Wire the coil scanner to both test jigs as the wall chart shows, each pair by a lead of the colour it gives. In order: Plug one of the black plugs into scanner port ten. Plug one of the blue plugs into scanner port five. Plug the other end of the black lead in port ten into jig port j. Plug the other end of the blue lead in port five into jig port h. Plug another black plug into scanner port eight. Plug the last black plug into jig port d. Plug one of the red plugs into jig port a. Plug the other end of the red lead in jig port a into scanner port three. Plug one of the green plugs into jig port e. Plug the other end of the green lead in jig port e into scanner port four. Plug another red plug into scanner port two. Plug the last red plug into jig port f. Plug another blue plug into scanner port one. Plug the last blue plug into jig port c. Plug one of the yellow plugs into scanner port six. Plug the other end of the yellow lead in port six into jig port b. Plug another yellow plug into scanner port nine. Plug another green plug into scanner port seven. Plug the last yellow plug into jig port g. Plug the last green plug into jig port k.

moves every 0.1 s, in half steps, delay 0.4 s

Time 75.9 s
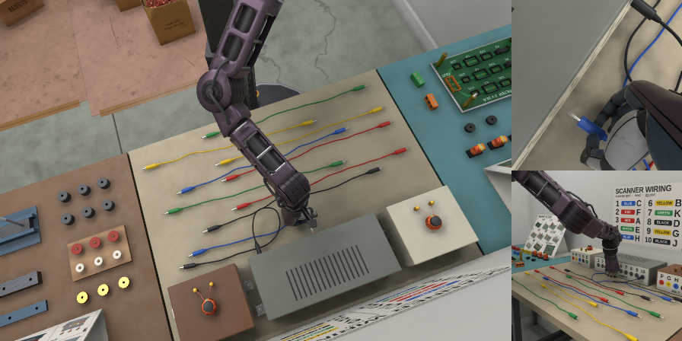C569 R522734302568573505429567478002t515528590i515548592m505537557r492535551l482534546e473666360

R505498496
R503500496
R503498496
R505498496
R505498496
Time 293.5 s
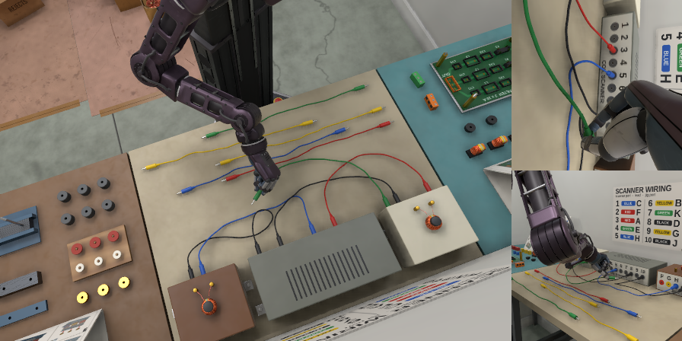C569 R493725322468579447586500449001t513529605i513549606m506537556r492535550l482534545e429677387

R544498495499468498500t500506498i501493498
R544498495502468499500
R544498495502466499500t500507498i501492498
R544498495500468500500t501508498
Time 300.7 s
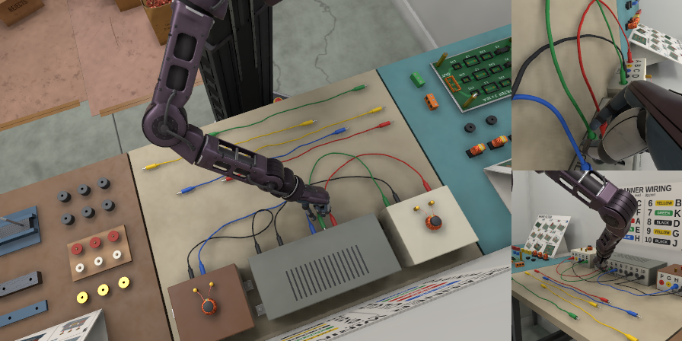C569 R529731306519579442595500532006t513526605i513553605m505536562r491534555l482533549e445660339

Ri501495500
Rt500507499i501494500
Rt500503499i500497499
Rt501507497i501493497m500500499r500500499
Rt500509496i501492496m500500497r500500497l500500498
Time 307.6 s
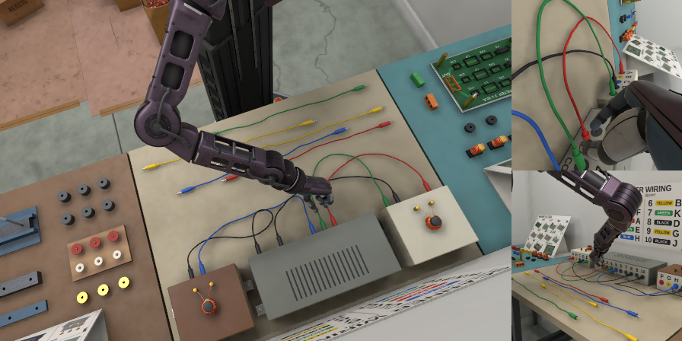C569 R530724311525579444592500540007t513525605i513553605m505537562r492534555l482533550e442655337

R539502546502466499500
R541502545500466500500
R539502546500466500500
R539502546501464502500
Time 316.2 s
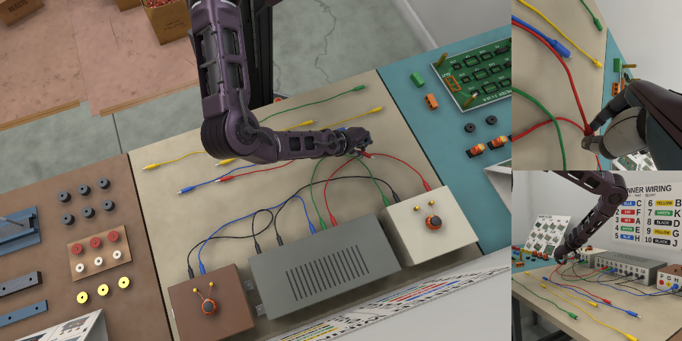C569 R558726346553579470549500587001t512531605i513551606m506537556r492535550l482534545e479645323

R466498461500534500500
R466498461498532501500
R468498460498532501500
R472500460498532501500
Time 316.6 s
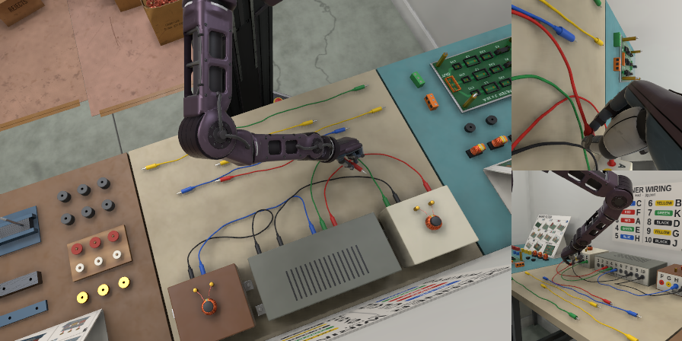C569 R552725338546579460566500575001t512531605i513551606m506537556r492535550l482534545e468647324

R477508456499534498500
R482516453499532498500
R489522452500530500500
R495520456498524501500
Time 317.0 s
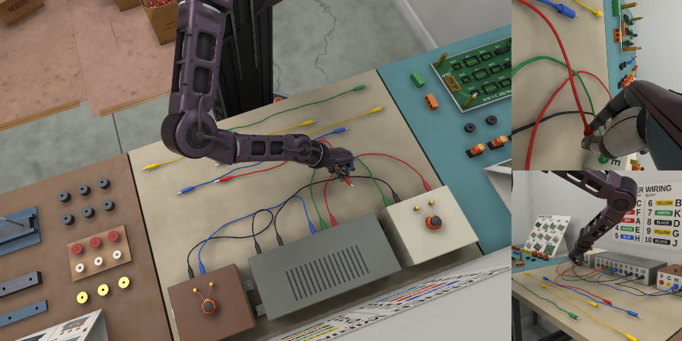C569 R545725329535579451581500558001t512531605i513551606m506537556r492535550l482534545e460649327

R500516462498518501500
R503510470500510500500
R507506477
R508502483
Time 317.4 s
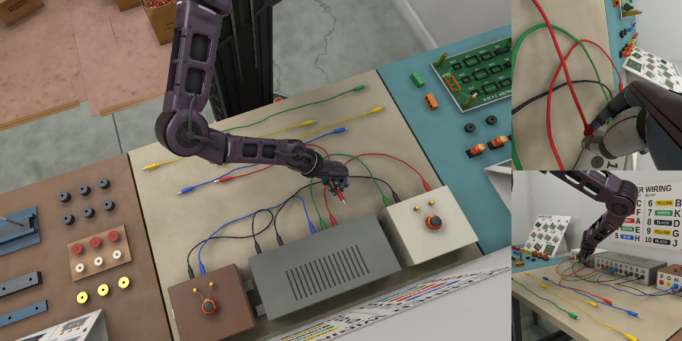C569 R541728320524579444592500540001t512531605i513551606m506537556r492535550l482534545e456653330

R505502491498500501500
hold
hold
hold
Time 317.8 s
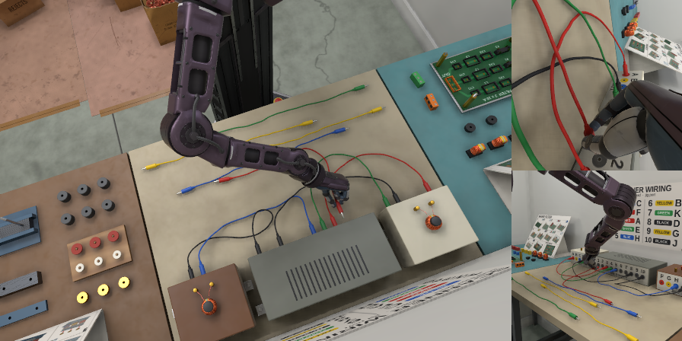C569 R542730313519579442595500532001t512531605i513551606m506537556r492535550l482534545e458655330

R501498502
R504496498499498498500
R505496496
R504496494
R502498495
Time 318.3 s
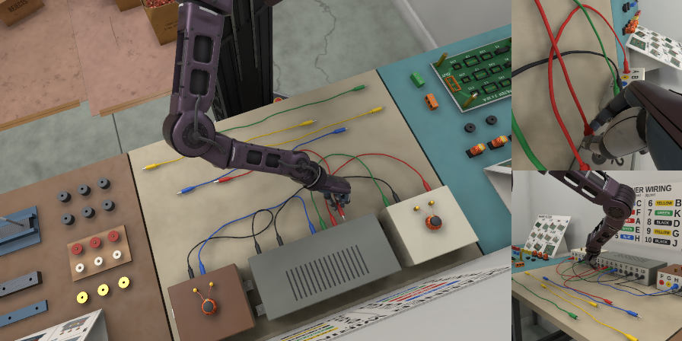C569 R542731312519579442595500532001t512531605i513551606m506537556r492535550l482534545e459655330

R503498496
R503500496
R503498496
R503500496
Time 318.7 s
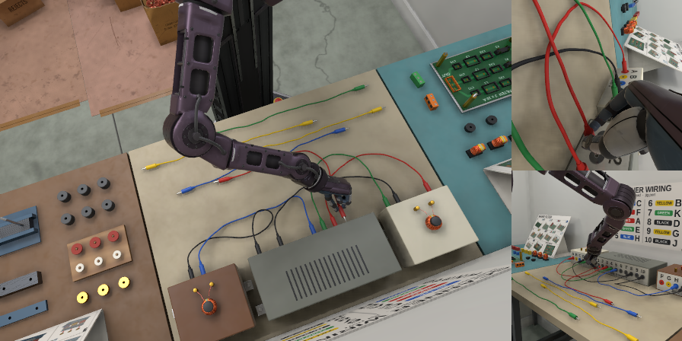C569 R543730311520579442595499532001t512531605i513551606m506537556r492535550l482534545e459655330

R503498496
R503498496
R502498495
hold
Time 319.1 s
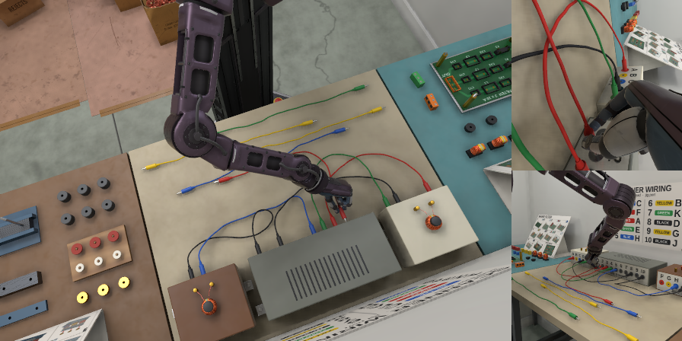C569 R543730310520579442595500532001t512531605i513551606m506537556r492535550l482534545e459655330

R501500497
hold
Rt500507498i501493498r500500501l500500501
R501500502t500508498i501492498r500501500
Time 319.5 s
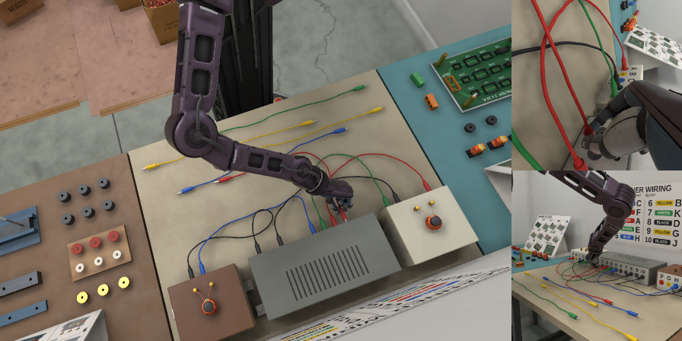C569 R543730309520579442595500533000t512531605i513551606m506537556r492535550l482534545e460654329

Rt500509497m500500499l500500499
Rr500501499
Rt501508497
Ri502491497r500500499
hold
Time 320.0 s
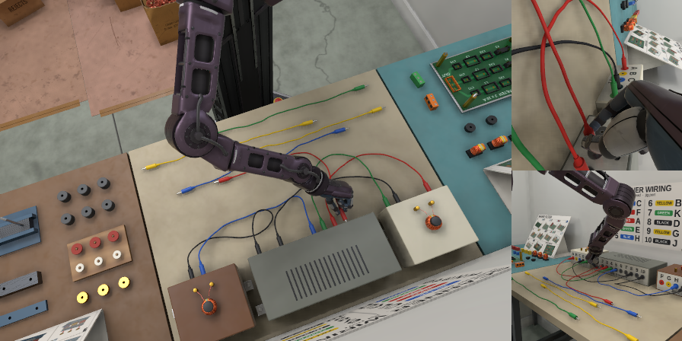C569 R543730309520579442595500533000t513531605i513550606m506537556r492535550l482534546e460654329

Rt501506498i501494498
Rt500502500i499499500
Rt500499500i499502500
Rt500497500i499504500
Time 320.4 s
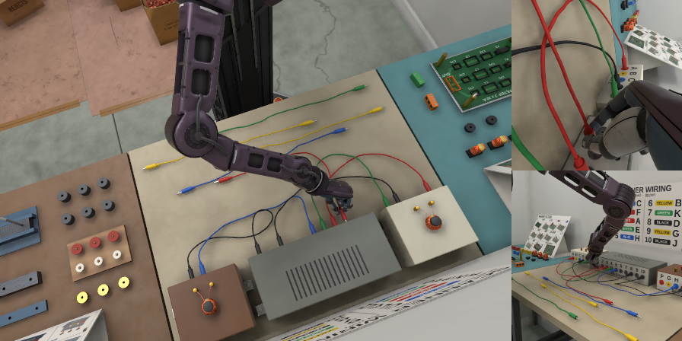C569 R543730309520579442595500532000t512531605i513551606m506537556r492536550l482534544e460654329

Rt500496500i500504500
hold
Ri500500499m500500502r500500502l500500501
Ri500498500m500499503l501498502
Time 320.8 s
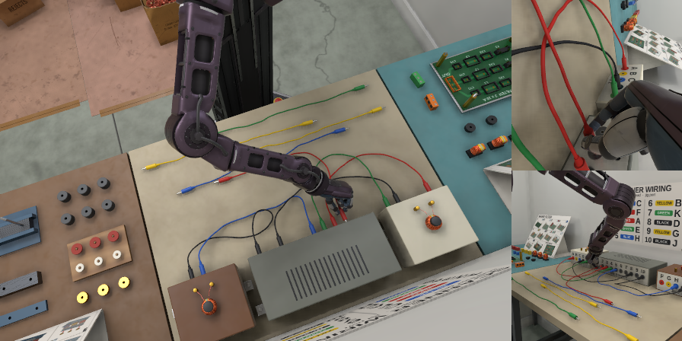C569 R543730309520579442595500532001t512530605i513551606m506537556r492535549l482534544e460654329

Ri500498500m500498504l500499504
R501500506i500499500m500499503r500498503
R500502509r500498503
R499504512m500500502l500500501
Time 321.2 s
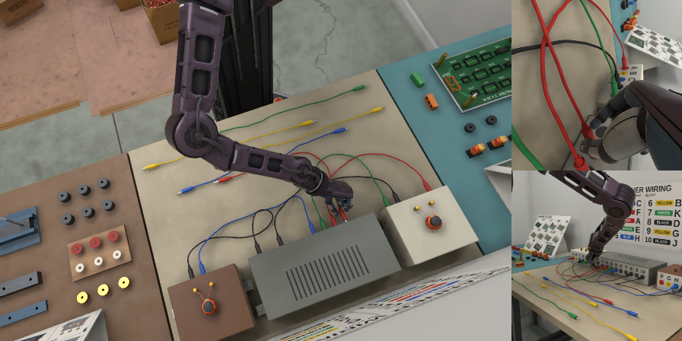C569 R543730309520579442595500532007t512526605i513555606m506537556r492535549l482534544e460654329

R498504510501500502500m500500502r500500502l501500501
R498502510m500501501l501500501
R498502510m500501501l500500501
Rr500500501l500500501
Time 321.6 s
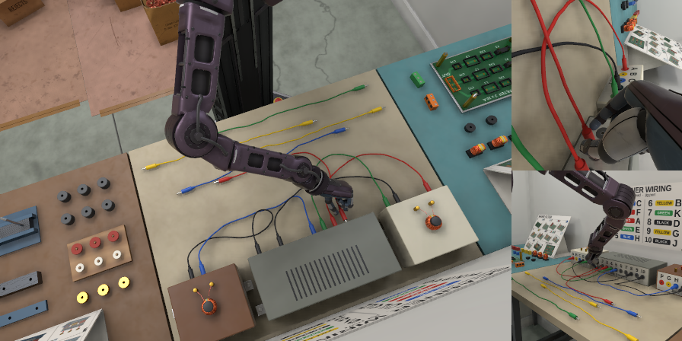C569 R543731309520579442595500532005t512526605i513553605m506535560r492534553l482533548e460655330

hold
Rm499501501
hold
Rt500502500i500499500
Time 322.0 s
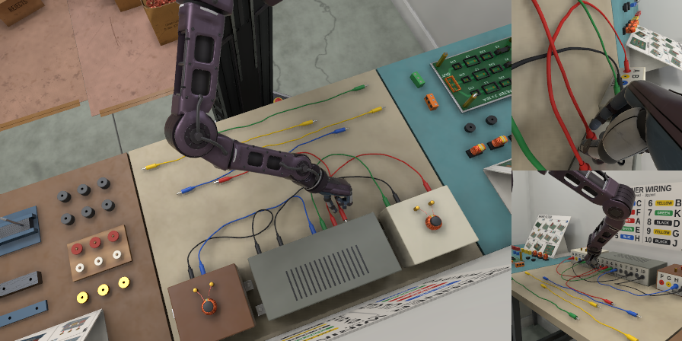C569 R543731311520579442595500532006t512526605i513553605m506536561r492534555l482533549e460655330

Rt500507499i500495500
hold
Rt500506500i500495500
Rt501504500i501494500
Rt500501499i500497499
R501500502t501505497i501493497m500500499r500500499l500500499
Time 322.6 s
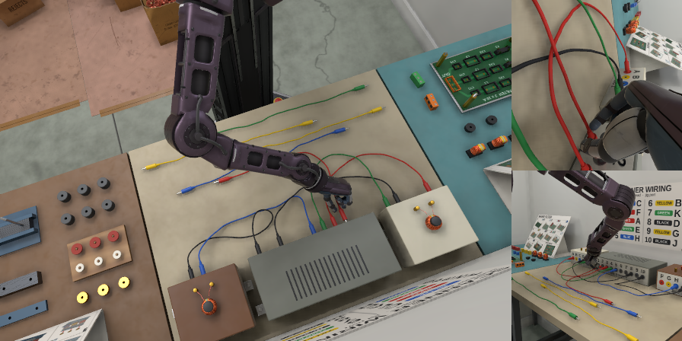C569 R543731311520579442595500532004t512528605i513552605m505537562r492534555l482533550e460655330

Rt501510495i502490495m500500497r500500497l500500498
Rl501500498
Rt501510497i502490497l501500498
Rm500500497r500500498l501501498
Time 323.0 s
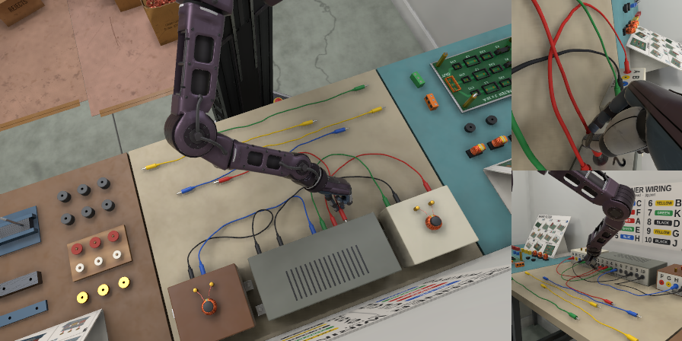C569 R543731311520579442595500532000t513532605i513548606m505537562r492534555l482533550e460655330

Rr500500498l500500498
Ri501490496r500500498l500500498
Rt501510497m501500497r500500498l500500498
hold
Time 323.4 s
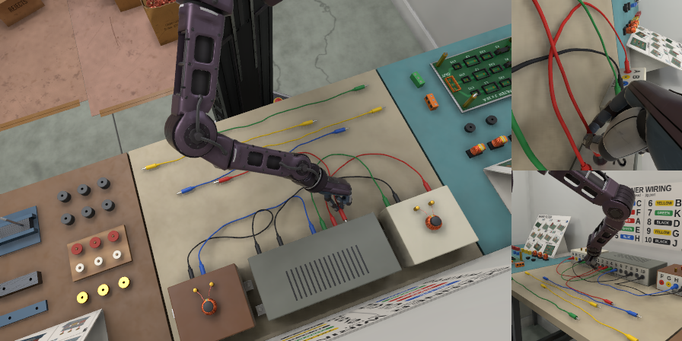C569 R543732311520579442595500532000t513533604i514547605m505537560r492534553l483533548e460655330

Rr499500498l500501498
Rm500500498r499501498
R502496499
R504494494
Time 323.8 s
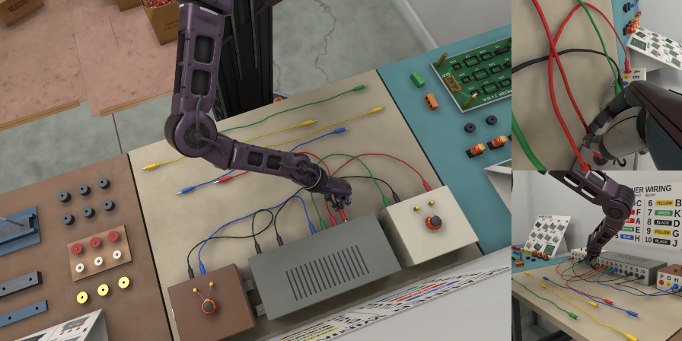C569 R543732311520579442595500532000t512533604i514547605m505537557r492533550l482533546e460655330

R505494491m500501498r500501499l500501499
R504496489
R506496488
R505498487
R505498487
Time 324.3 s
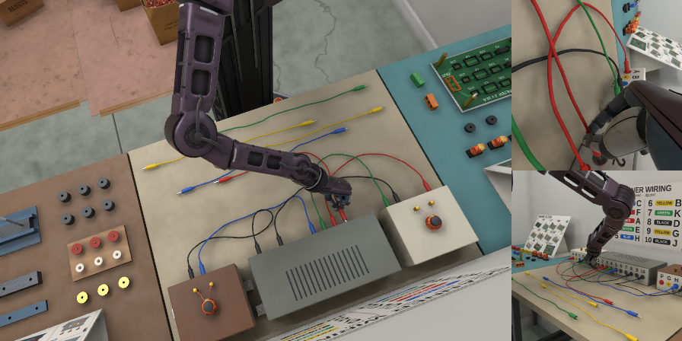C569 R543731311520579442595500533000t513533604i514547605m506537554r491534548l482534544e460655330

R505500487
R506500484
R506500484
R507500481
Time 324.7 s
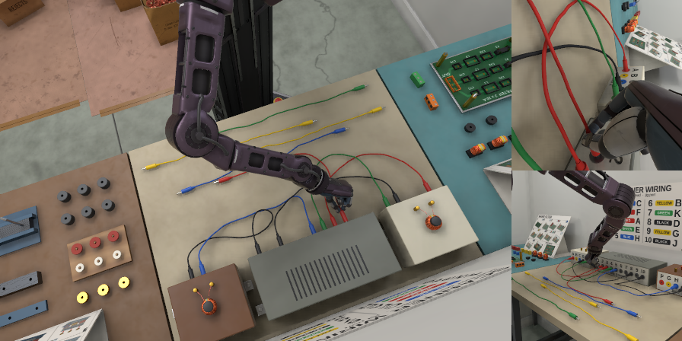C569 R543731310520579443595500533000t514533604i514547605m506538552r492535547l482535543e461654329

R506500480
hold
hold
hold
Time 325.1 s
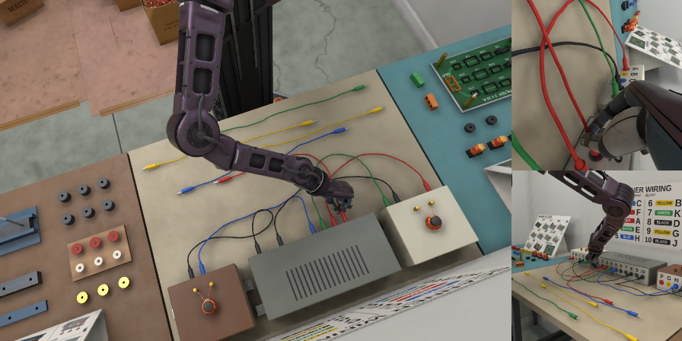C569 R544731309520580443594500533000t515532604i514546605m506538552r492535547l482535543e461654329

R504500489
R503500492
R501500493
R502500495
R501500497
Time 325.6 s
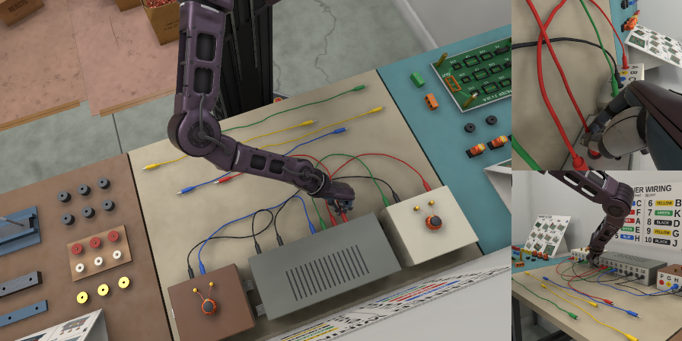C569 R544731308520580443594500533000t515532604i514546605m506538552r492535547l482535543e462654329

R502500499
hold
R501500497
hold
hold
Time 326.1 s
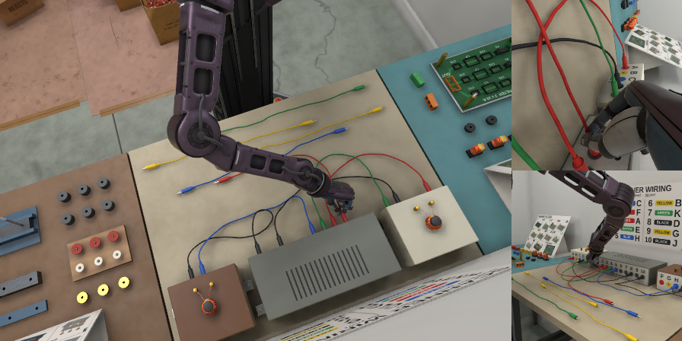C569 R544730308520579443594500533000t515532604i514546605m506538552r492535547l482535543e461654329

R501500497
R500500500
R499500503
R498500505
R499500507
R499500507
R499500507
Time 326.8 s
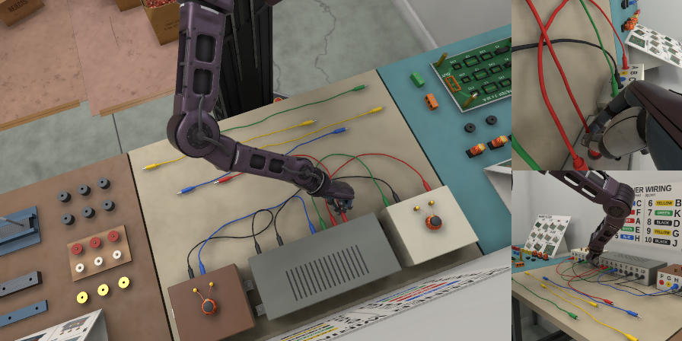C569 R544730308520579442595500533000t514532604i514546605m506538552r492535547l482535543e461654329

hold
R500500504
hold
hold
Rr500501500
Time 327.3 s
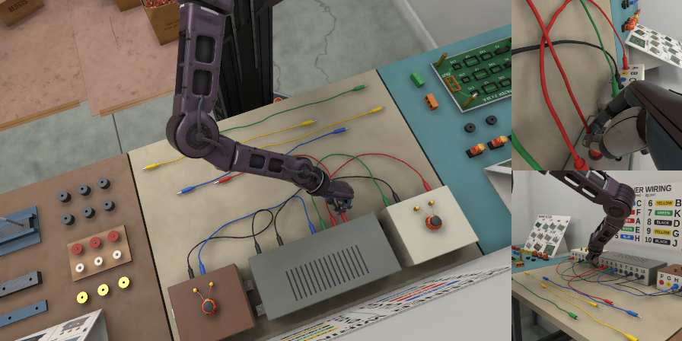C569 R544731309520579442595500532000t512533604i514547605m506538552r492535547l482535543e461654329

Rt501506498i501494498m500499502r500500501l500500501
Rt501499499i500501499m500500504r500499505l500499502
Rt500493500i499506500m500499508l501498506
Rt500493500i499506500m500499505l500499504
Rt500493501
Rt500497500m499500502r500500502l500500501
Rl500500501
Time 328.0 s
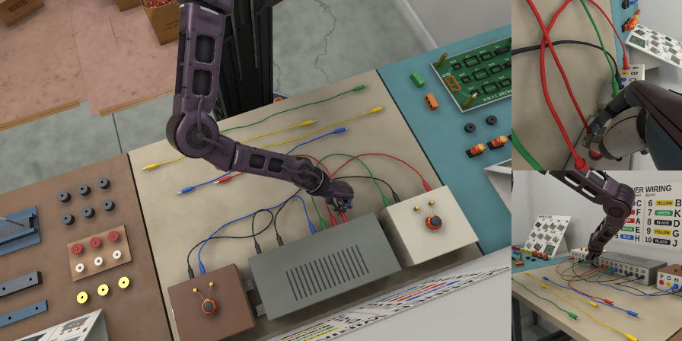C569 R544731309520579442595500532000t512532604i513548605m506538555r492534550l482534544e461654329

hold
Rm500500502r500500502l500500501
Rl501499502
hold
R500492504
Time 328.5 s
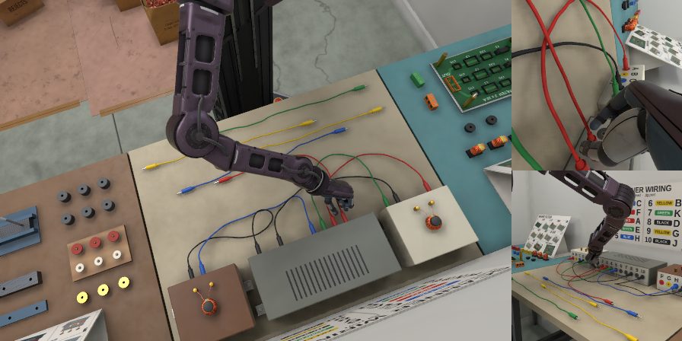C569 R543731309520579442595500532007t513525604i513553605m505537561r492534554l482533548e461654329

R499482507500502500500
R492472517500504500500
R481466531500510500500
R468462544500518500500
R455458554500526500500
R450466553500530500500
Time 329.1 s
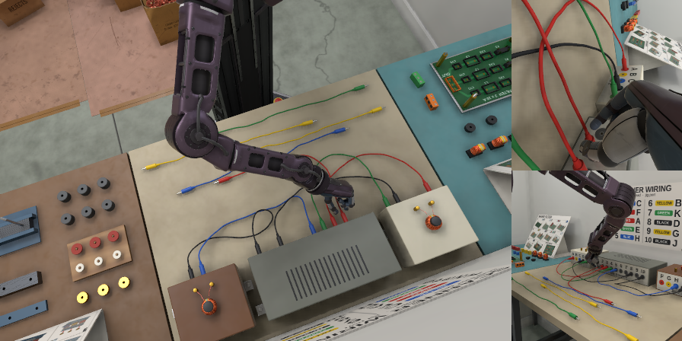C569 R543729309519579442595500532007t513525604i513554605m505537562r492534555l483532550e460654329

R451480541500532500500
R456494528501534497500
R457502520501536497500
R458506518502536499500
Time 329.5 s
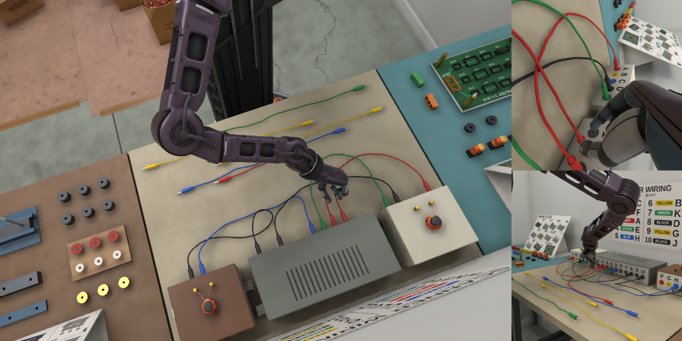C569 R538722317513579441598500522007t513525604i513554605m505537562r492534555l483532550e453651330

R457506516502536499500
R457504516504534498500e487506510
R455504517504534498500
R455504517502534499500
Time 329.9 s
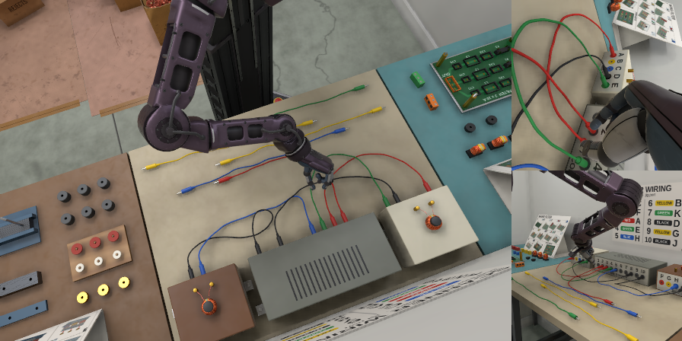C569 R528720323501580440600499500007t513525604i513554605m505537562r492534555l483532550e446653333

R458504518502536499500
R458504518502536499500
R459504517502536499500
R460504514502534499500e486516522
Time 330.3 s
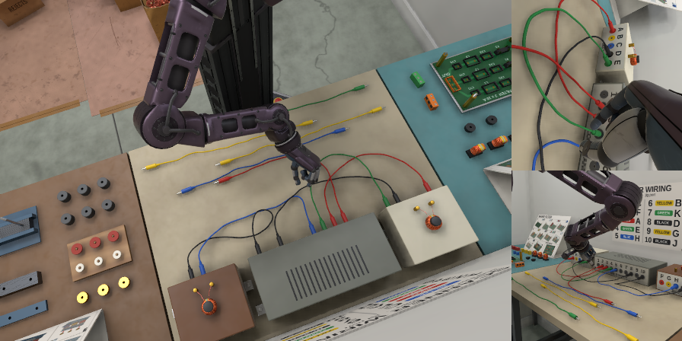C569 R519721325488581443597498476007t513525604i513554605m505537562r492534555l483532550e444655336

R467504515502530499500e471534547
R467504515502528499500e453556588
R460504514502532499500e446570620
R451504512502536499500e451566636
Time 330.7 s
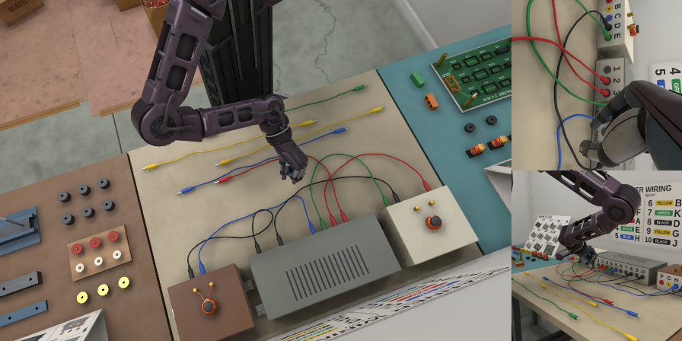C569 R510722328476582449589497454007t513525604i513554605m505537562r492534555l483532550e442657339

R451504512502536499500e468558634
R455504512500534500500e485550629
R456504514500534500500e498544623
R456506514500534500500e508534611
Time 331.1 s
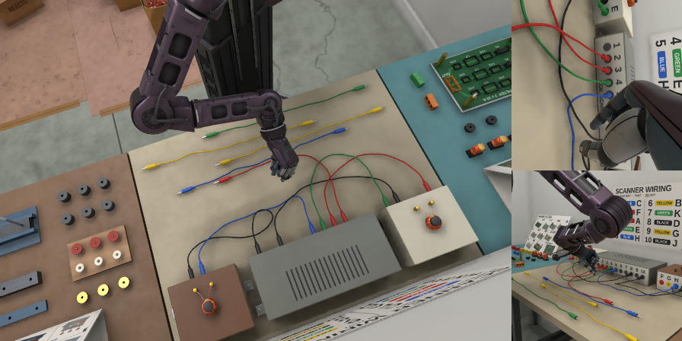C569 R503723331467584456578498437007t513525604i513554605m505537562r492534555l483532550e434666353

R453512513501534502500e513526598
R451518512500534504500e518520584
R451524512499532507500e520516575
R454528511497528508500e521514568
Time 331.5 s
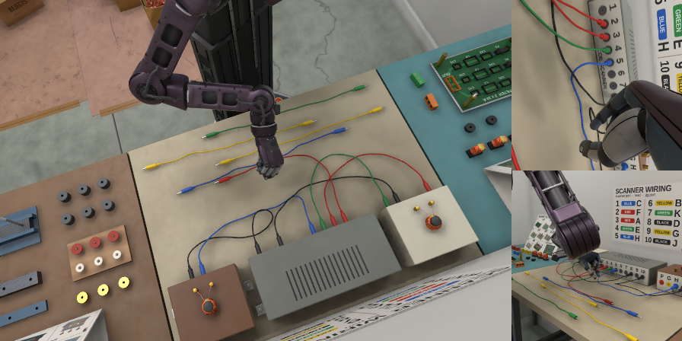C569 R493723333459585467560498420007t513525604i513554605m505537562r492534555l483532550e430676377

R461530507495520509500e525512557
R471530505496514511500e528514549
R484528503496508511500
R495524503497504508500e524510522
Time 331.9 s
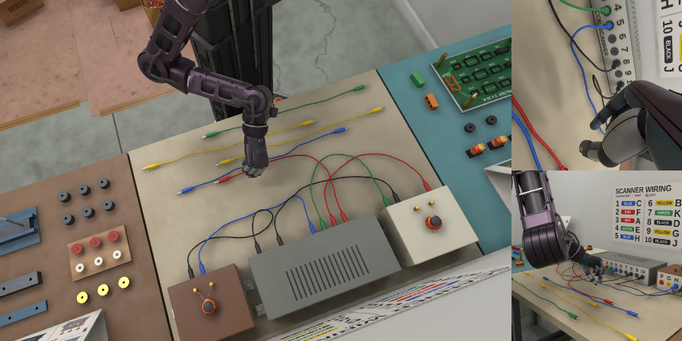C569 R483727336451584478541500409007t513525604i513554605m505537562r492534555l483532550e433680395

R500514500498500505500
R502506499
hold
hold
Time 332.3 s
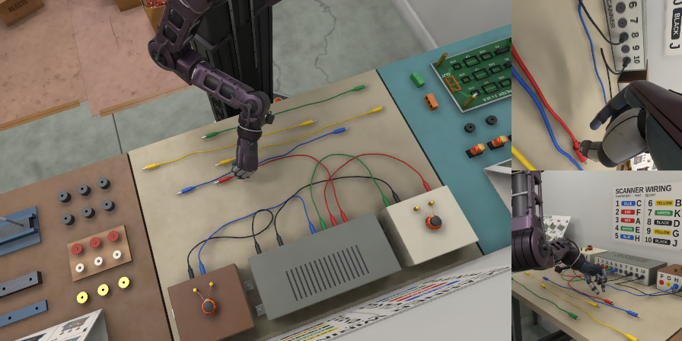C569 R476732337443580482531500405007t513525604i513554605m505537562r492534555l483532550e437683404

hold
hold
hold
R504500498
hold
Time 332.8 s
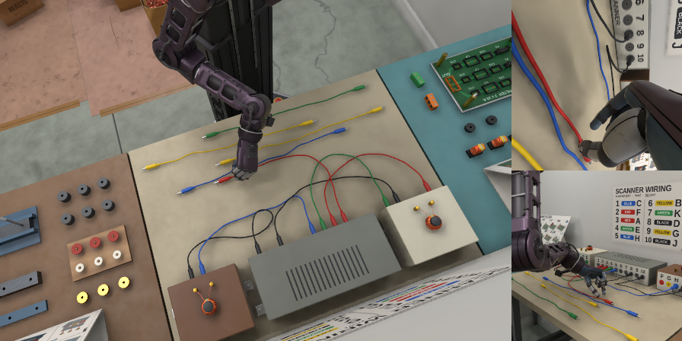C569 R476734337442579481531500405007t513525604i513554605m505537562r492534555l483532550e439683405

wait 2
R503502501e507502510
R503504501
R501510502
R501512502
R503512501499500498500
